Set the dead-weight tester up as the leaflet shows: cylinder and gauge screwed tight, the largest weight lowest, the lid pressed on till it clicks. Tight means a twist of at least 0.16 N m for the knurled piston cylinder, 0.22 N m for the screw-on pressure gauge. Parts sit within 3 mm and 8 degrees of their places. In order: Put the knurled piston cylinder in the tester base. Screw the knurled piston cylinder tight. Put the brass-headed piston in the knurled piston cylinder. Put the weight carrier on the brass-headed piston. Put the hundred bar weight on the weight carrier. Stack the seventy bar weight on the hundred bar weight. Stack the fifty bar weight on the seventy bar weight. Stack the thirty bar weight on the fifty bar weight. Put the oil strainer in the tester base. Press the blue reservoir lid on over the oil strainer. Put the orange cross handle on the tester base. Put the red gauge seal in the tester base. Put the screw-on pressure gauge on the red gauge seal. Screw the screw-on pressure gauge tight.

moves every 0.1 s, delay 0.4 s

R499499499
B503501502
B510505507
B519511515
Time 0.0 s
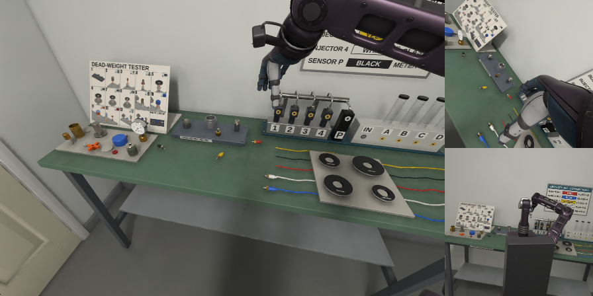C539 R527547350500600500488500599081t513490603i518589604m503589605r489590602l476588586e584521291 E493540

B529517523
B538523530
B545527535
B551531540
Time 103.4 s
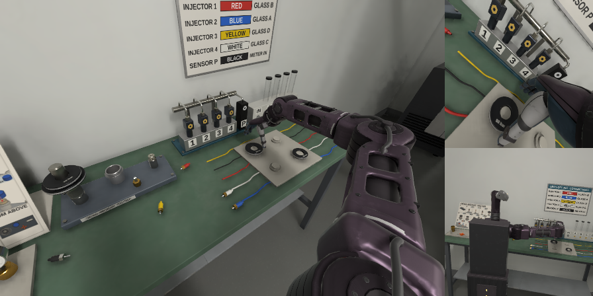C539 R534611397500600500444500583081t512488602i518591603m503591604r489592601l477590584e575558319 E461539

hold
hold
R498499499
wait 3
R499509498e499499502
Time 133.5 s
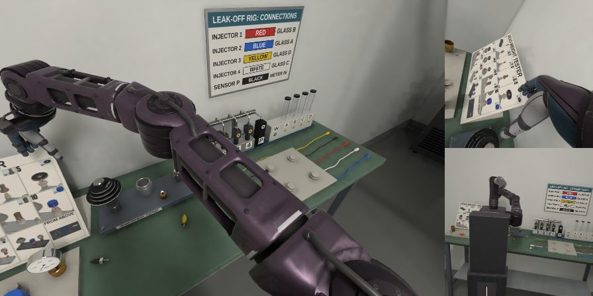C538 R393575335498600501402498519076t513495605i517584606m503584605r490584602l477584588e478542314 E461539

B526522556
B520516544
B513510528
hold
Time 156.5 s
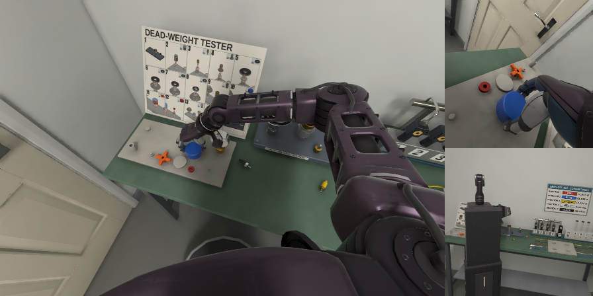C558 R477636333500600500400500504052t512506605i520572606m505569606r491534556l482533550e561572317 E488558

Rt501518497r500500498l500500498
Rr500500498l500500498
hold
Rr500500498l500501498
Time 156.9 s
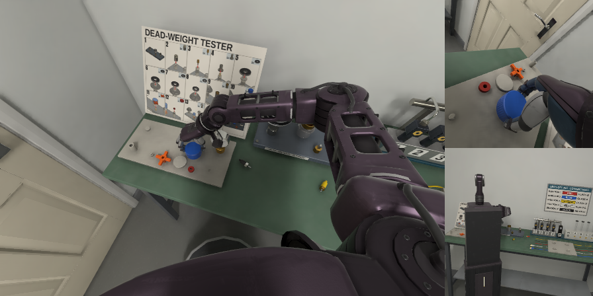C558 R477636333500600500400500504048t513508605i520570605m505568605r492534553l483533548e561572317 E488558

R499499498
R499497498
R500493499r500501499l500501499
R500488499e502490502
R501477499
R502462499
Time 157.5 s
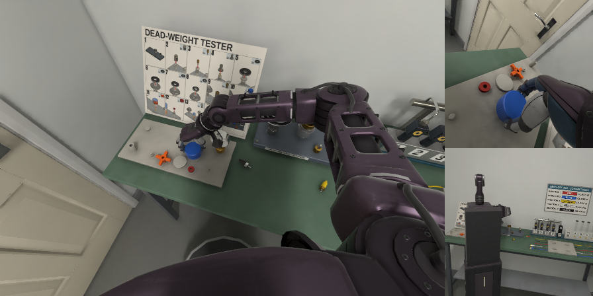C558 R477636333500600500400500504048t513508604i520570605m506568605r492533549l482534544e561572317 E488558

R503449500r500501499
R503443500500501500500
R502443499
R502443499500501499500e505467501
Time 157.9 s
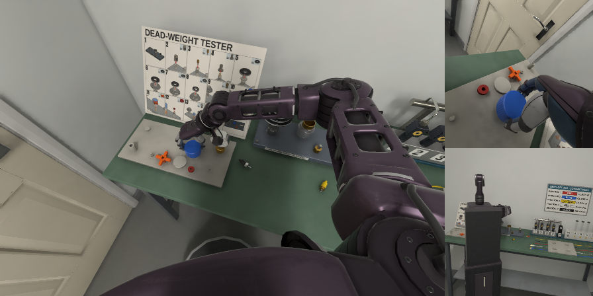C558 R477632333500600501400500504048t513508604i520570605m506568605r492534548l482535543e562569317 E488558

R506444500500502499500
R513445500500504500500
R526455503499507500500
R541472506499511500500
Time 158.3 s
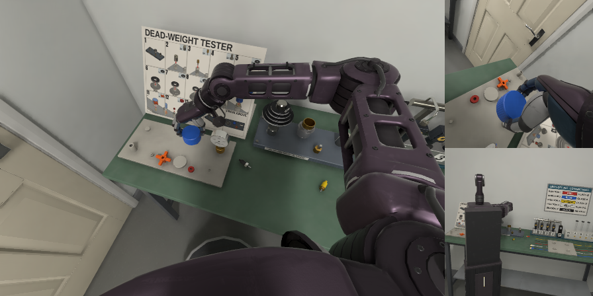C558 R479611333500600501400500505048t513508604i520570605m506568605r492535547l482535543e565559318 E488558

R552487510500514500500e544494476
R556495510500515500500e545498472
R556498510500515499500e542500470
R555500509499516499500e539502468
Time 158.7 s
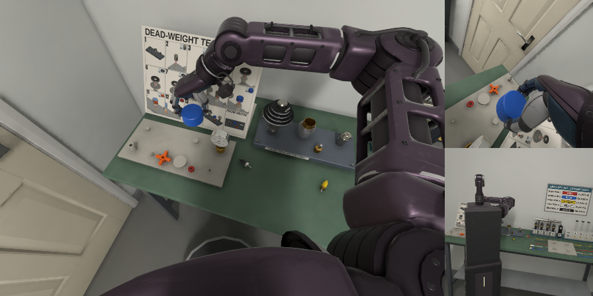C558 R484590334500600501401500510048t513508604i520570605m506568605r492535547l482535543e571547316 E488558

R554500511500516499500e536503467
R554500511500516499500e532503467
R555499511500515499500e529504467
R556499510500516500500e526504466
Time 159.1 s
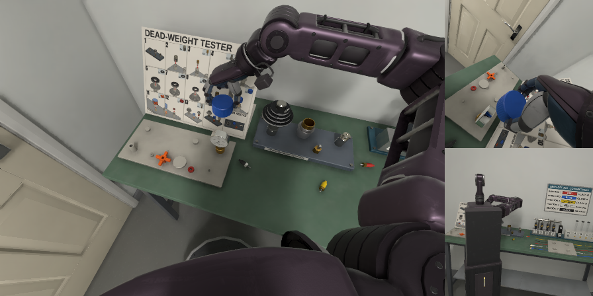C558 R505588338500600501404500530048t513508604i520570605m506568605r492535547l482535543e587547306 E488558

R556499510500516500500e523503467
R556499510500516499500
R555499511500515499500
R556499511500516499500
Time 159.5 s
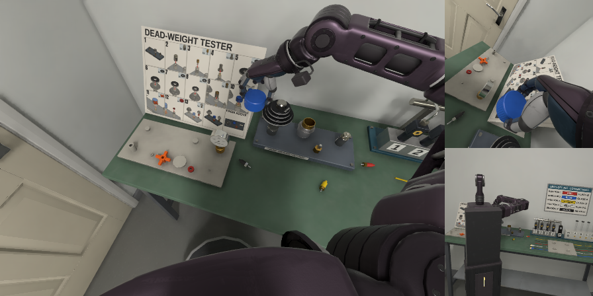C558 R526587342500600500413500549048t513508604i520570605m506568605r492535547l482535543e600548293 E488558

R555503510500516499500
R555509509500516499500
R546522507500515500500
R534537505500514500500
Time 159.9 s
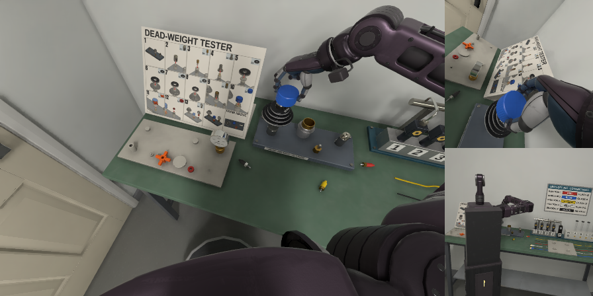C558 R549587346500600500425500567048t513508604i520570605m506568605r492535547l482535543e608549281 E488558

R520547503501512499500
R511548502501509499500
R504541501501506499500
R501534501500504500500
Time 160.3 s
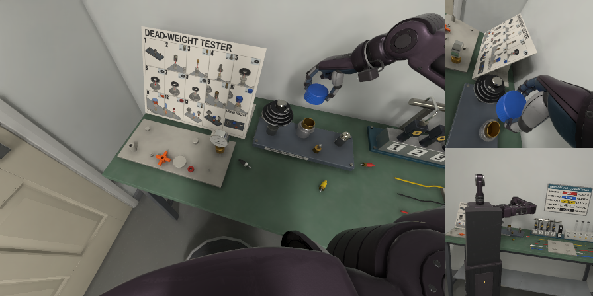C558 R570591350500600500441500581048t513508604i520570605m506568605r492535547l482535543e611551273 E488558

R499524500
R498513500
R498505500
hold
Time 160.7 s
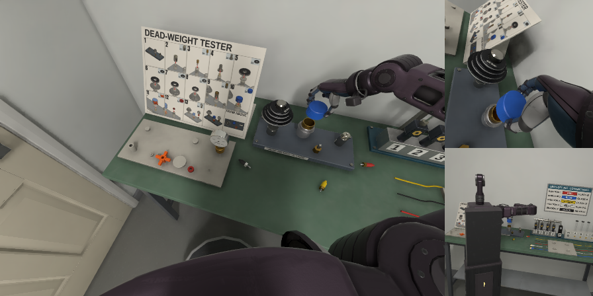C558 R576609351501600500452500588048t513508604i520570605m506568605r492535547l482535543e612553271 E488558

hold
hold
hold
hold
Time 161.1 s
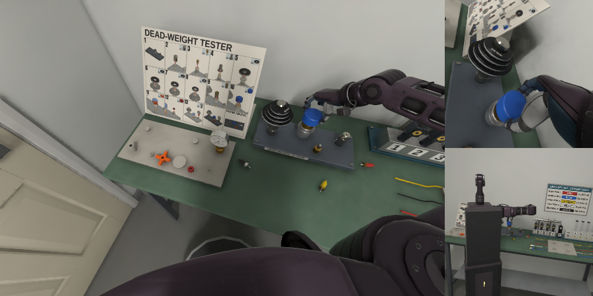C558 R576616351500600500454500589048t513508604i520570605m506568605r492535547l482535543e612554272 E488558

R498499500
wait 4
R499501499
R499503499501500501500
R499505499
R499505499
R499505500
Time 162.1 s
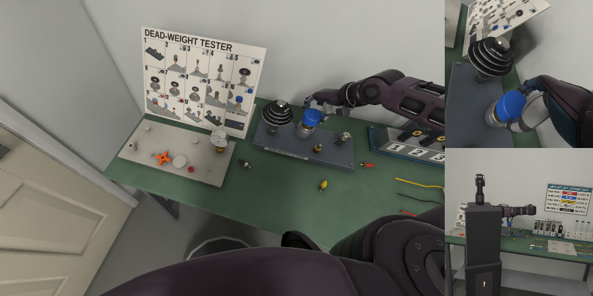C558 R576616351500600500454500589048t513508604i520570605m506568605r492535547l482535543e611554272 E488558

R499506500
R499506500
R499506499
R499506499
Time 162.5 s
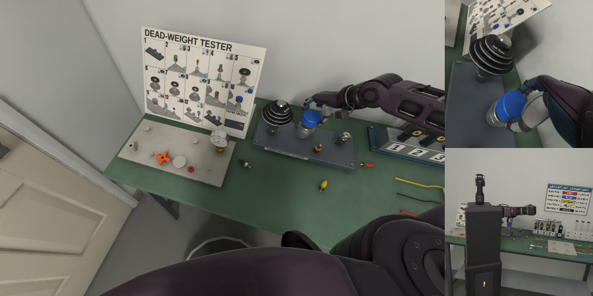C558 R576618351499600501454499589048t513508604i520570605m506568605r492535547l482535543e611554272 E488558

R498506499
R498506500
R498506500
R499506499
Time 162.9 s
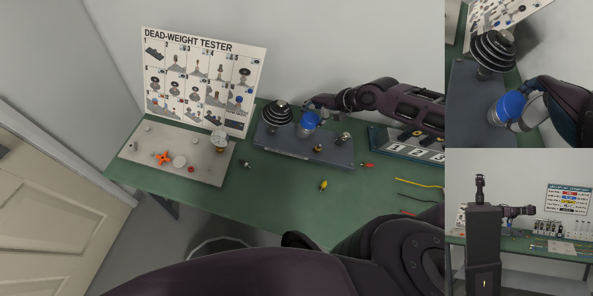C558 R576620351499600501454499589048t513508604i520570605m506568605r492535547l482535543e611555273 E488558

R499506499t502519498m499491498r499501499
R499497500
hold
hold
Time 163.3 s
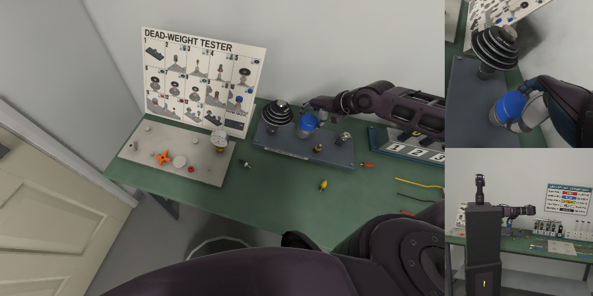C557 R575622352499600501454499589048t513508604i520569605m506567605r492535547l482535543e611555274 E488558

hold
hold
hold
R499501500
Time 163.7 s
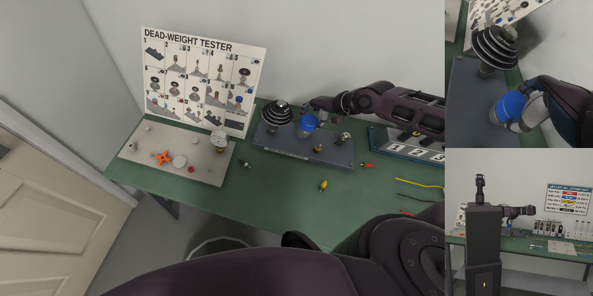C558 R575622351499600501454499589048t513508604i520570605m505567605r491536547l482535543e611555274 E488558

R499504500
R499507500
R498507500
R498507500
R498508499
hold
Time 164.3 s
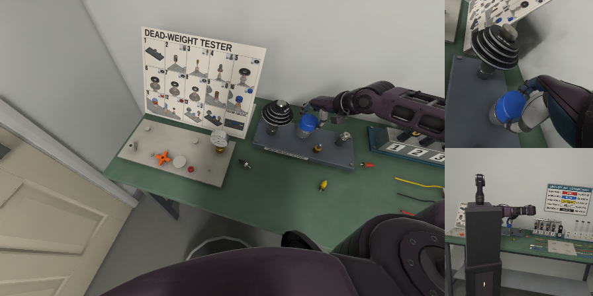C558 R576623351499600501454499589048t513508604i520570605m505567605r491536547l482535543e611556274 E488558

hold
hold
hold
R499500501500500500500
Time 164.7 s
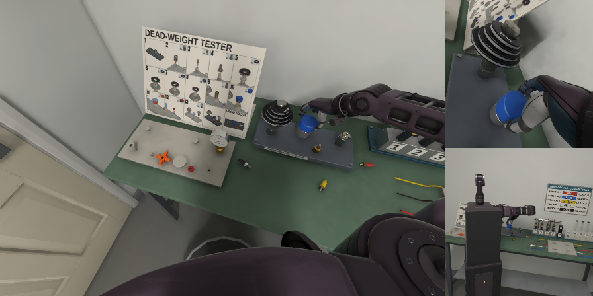C557 R576624352499600502454498589048t513508604i520569605m505567604r491536547l482535543e611556275 E488558

hold
hold
hold
R499500500
hold
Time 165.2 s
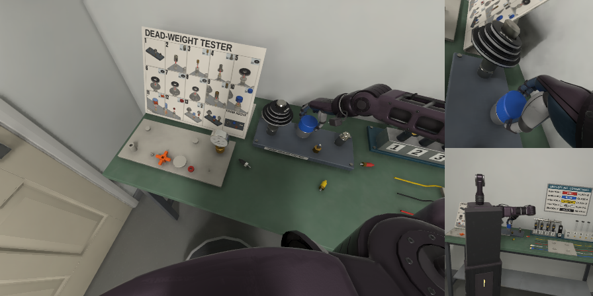C557 R576624352499600501454499589048t513508604i520569605m505567605r491536547l482535543e611556275 E488558

Rt500520498i498493499m501492499
hold
hold
R499500500
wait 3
R499501500t500512499i500495500m500494499
R498504500t500503500i500499500m500498500
R498506500499500500500t500498500i500502500m500502500
R498506499t500497500i500504500m500504500
Rt500494500i500507500m500508500r500500501l500500501
R498501500t500487500i500512500m500516500r500499503
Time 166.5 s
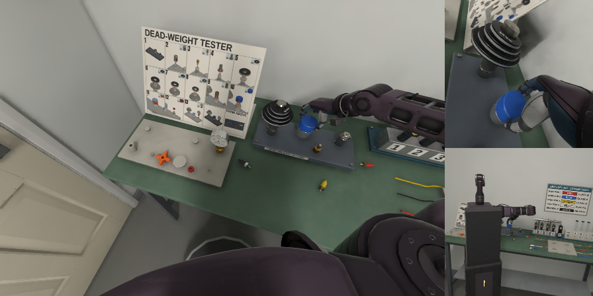C557 R576624352499600501454499589048t513508604i520570605m506568605r491536547l482535543e611556274 E488558

Rt500490500m500512500l501498504
Rt500495500r500499505l500499503
Ri500501500l501498503
Rt500501500r500500503l501499502
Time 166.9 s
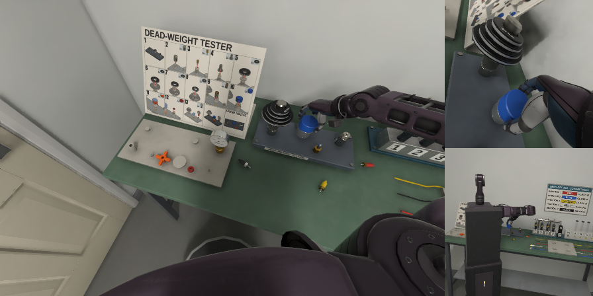C558 R576626351499600500454499589057t513504604i520574605m506572605r491536547l482535543e610556274 E488558

R499498500l501499502
R499494499r500500502
R500490499l500500501
R500485499
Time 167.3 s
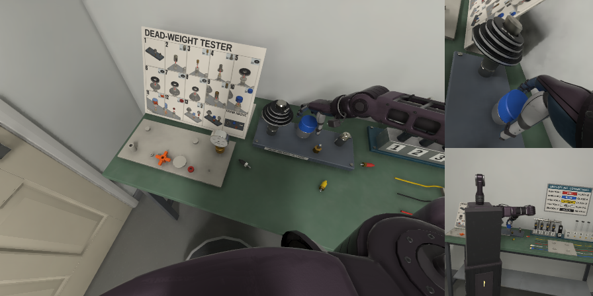C558 R576626351499600500454499589077t513494605i520584605m506584605r491534552l482533547e610556275 E488558

R498478499500499499500t500508500i500492500m500492500r500500501l500501501
R493464498500498500500t500503500i500498500m500498500
R487453497500497500500t499500500i500499500m500499500
R481445495500495500500t500504500i500496500m500495500
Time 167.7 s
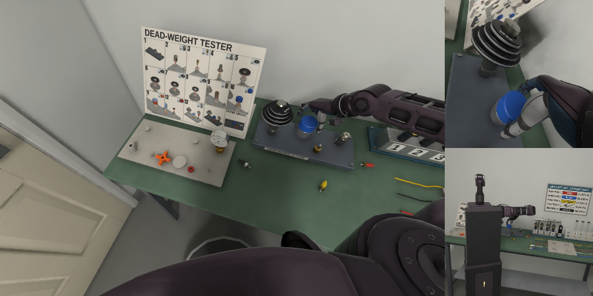C558 R576624351499600501454499589076t513495605i520584605m506584605r491534554l482532549e611556274 E488558

R476445494500493500500t500504500i500496500m500495500
R467450491500490500500i500496500m500495500
R457460489500487500500t500503500i500496500m500495500
R447474488499483500500t500503500i500496500
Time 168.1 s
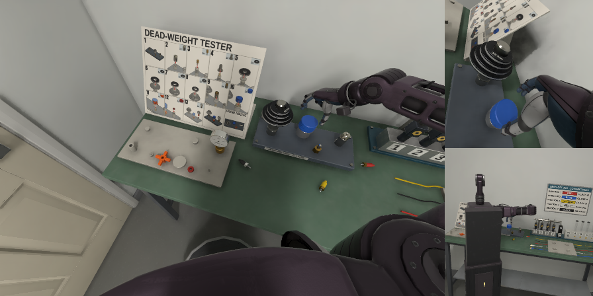C558 R574612351499600501452499588069t513499605i520580605m506581605r491534555l482533550e612554272 E488558

R442487488499480500500t500504500i500497500
R440495488499479500500m500498500
R440499488500479500500t500499500m499500500
R439500487500479500500t500503500i500498500m500498500
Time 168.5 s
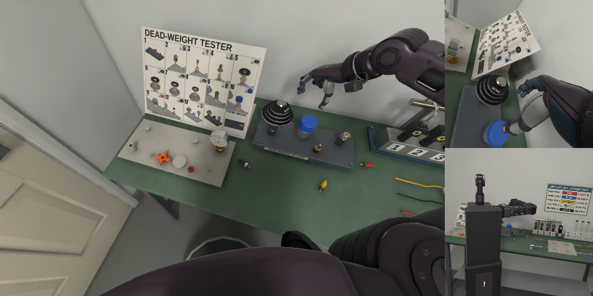C558 R562593348500600501442499581059t513503605i520575605m506574605r491534555l482533550e611552273 E488558

R438500486500479500500t500499500i500499500m500501500
R438499487500479500500t500504500i500498500m500498500
R439500487500480500500t500500499i500501500m500501500
R438501487500479500500
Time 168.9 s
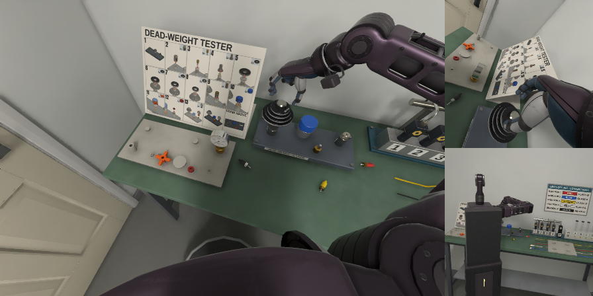C558 R540589343500600500422500563053t513506605i520572605m505571605r491534555l482533550e606552284 E488558

R439502486500479501500t500499500
R440504486500479501500e460491532
R442508486500480501500e457491529
R444515486500480500500e454498526
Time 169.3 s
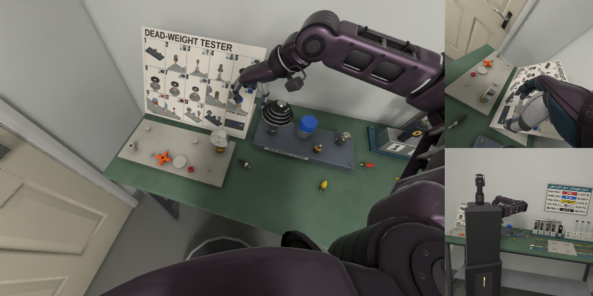C558 R517589339501600500408500538050t513508605i520571605m505570605r491534555l482533550e595553299 E488558

R445523486500480500500
R447529488500479500500
R449533489501480500500
R450535490501480501500
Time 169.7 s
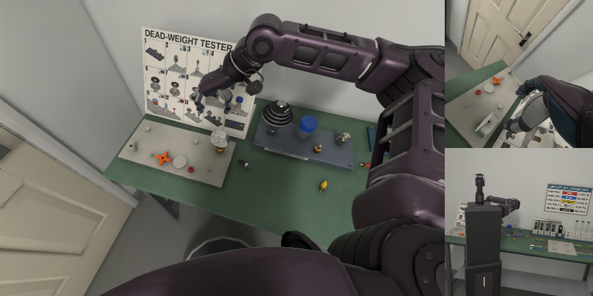C558 R494591334500600500401500511052t513507605i520572605m505571605r491534555l482533550e578552312 E488558

R452535490501481501500
R456534490500482500500
R462531491500485500500
R473527493501489500500e467515497
